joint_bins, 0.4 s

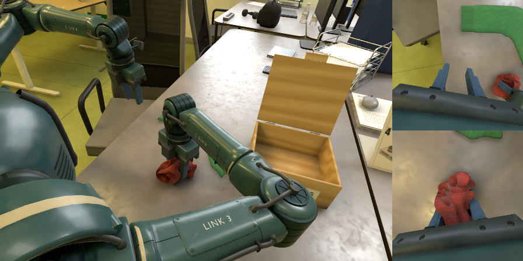R joints 80 23 -86 106 -99 92 -98, 398 -38 27, 0 1 -100, 1 -100 -1, 41. L joints 111 52 -99 120 -86 87 -103, 420 195 147, 20 2 -98, 15 -99 1, 36. Torso joints 230. Base. Camera 84 -372 532, 59 52 -62, 70 -71 7

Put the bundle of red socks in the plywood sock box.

150 126 147 128 156 149 130 53 128 128 128 128 128 128 128 84 128 128 128 128
